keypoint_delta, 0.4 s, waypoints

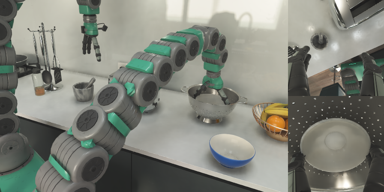R 328 467 969, 13 98 16, -72 -2 69, 126, tips 0 -81 141, 12 80 142, -12 80 142. L -236 278 1068, 0 100 0, 55 0 -83, 126, tips 0 75 145, 12 -74 147, -12 -74 147. Camera 545, 1 41 91, 100 -3 0

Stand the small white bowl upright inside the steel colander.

R500499500500500500500499500t500535509i500469509m500469509 L500500500
